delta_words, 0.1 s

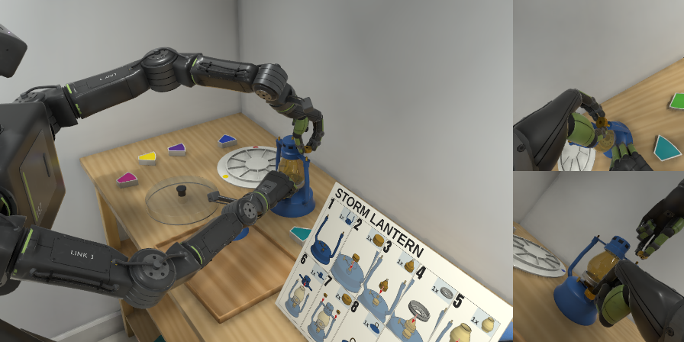R 52 803 1180, 39 72 57, 41 -70 59, 0, tips 21 44 81, 17 51 125, 6 44 74, -10 40 66, -22 38 60. L 110 661 1174, 0 100 0, -78 0 -63, 16, tips 15 -31 124, 24 -62 125, 6 -62 125, -10 -43 56, -22 -42 51. Base. Camera 870, -1 53 85, 100 2 0

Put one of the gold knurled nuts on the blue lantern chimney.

R right 1 down 15 tipnear 1 tipleft 1t500500500i501491497m500500500r500499500l500501500 L right 1 down 9 away 2 close 15t500485495i499508497m500509497r500501500l501501501 B500500500
